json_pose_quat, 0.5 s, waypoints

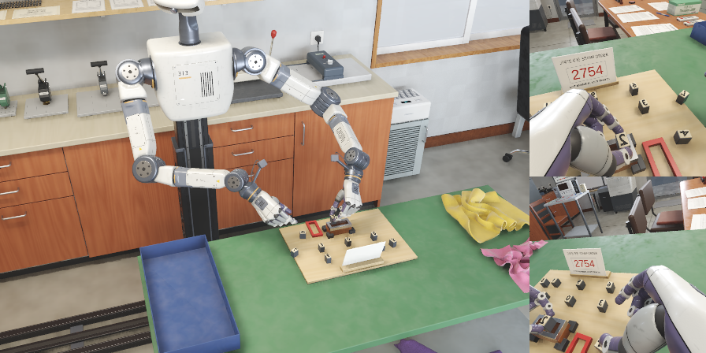R 559 211 128, 0 77 -64, 100 0 0, 27, tips 15 18 124, 15 76 125, 6 44 74, -10 40 66, -21 39 60. L 550 379 81, -1 -56 -83, -100 1 0, 8, tips 15 -31 124, 16 -62 125, 7 -45 64, -10 -43 57, -22 -42 52. Base. Camera 1945 -312 1260, -80 25 -55, 30 95 -1
{"right": {"position": [0.559, 0.211, 0.128], "rotation": [0.299, -0.642, -0.639, -0.299], "gripper": 0.027, "thumb": [0.015, 0.018, 0.124], "index": [0.015, 0.076, 0.125], "middle": [0.006, 0.044, 0.074], "ring": [-0.010, 0.040, 0.066], "little": [-0.021, 0.039, 0.060]}, "left": {"position": [0.550, 0.379, 0.081], "rotation": [0.209, 0.674, -0.678, 0.206], "gripper": 0.008, "thumb": [0.015, -0.031, 0.124], "index": [0.016, -0.062, 0.125], "middle": [0.007, -0.045, 0.064], "ring": [-0.010, -0.043, 0.057], "little": [-0.022, -0.042, 0.052]}, "base": [0.000, 0.000, 0.000]}

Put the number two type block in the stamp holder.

{"right": {"position": [0.560, 0.211, 0.128], "gripper": 0.028, "thumb": [0.014, 0.017, 0.124], "middle": [0.006, 0.044, 0.075], "ring": [-0.010, 0.040, 0.067]}, "left": {"position": [0.552, 0.379, 0.075], "rotation": [0.205, 0.679, -0.671, 0.215], "gripper": 0.000, "thumb": [0.016, -0.036, 0.122], "index": [0.017, -0.056, 0.124], "middle": [0.007, -0.045, 0.063], "ring": [-0.010, -0.043, 0.056], "little": [-0.022, -0.042, 0.051]}}
